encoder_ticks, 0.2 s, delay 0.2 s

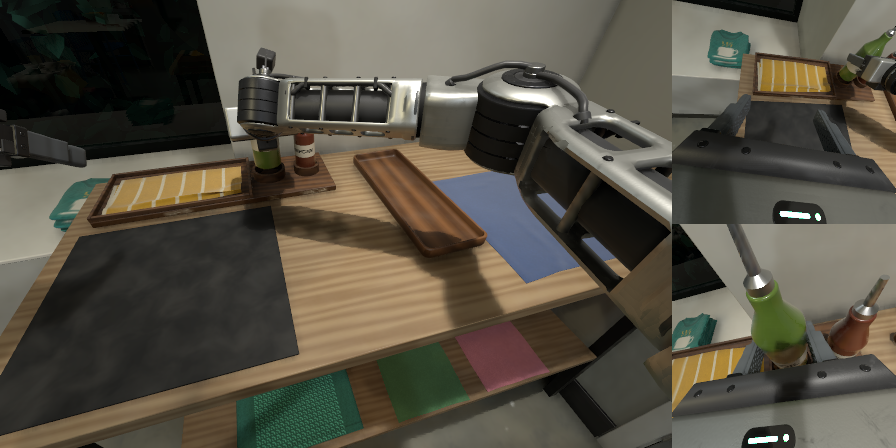R joints 94 17 -96 74 38 -62 76, 695 -67 906, 86 -4 -50, -4 -100 0, 53. L joints 139 59 -122 125 -109 54 -118, 495 199 989, 77 -17 -61, -22 -98 0, 88. Torso joints 254. Base. Camera 121 -27 1137, 73 -24 -64, -31 -95 0
3119,2238,957,2886,2478,1346,2916,53,3627,2724,659,3472,811,2664,702,88,254,0,0,2048

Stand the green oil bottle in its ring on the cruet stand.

3117,2240,956,2897,2472,1340,2924,43,3628,2725,659,3472,811,2664,702,88,254,0,0,2048
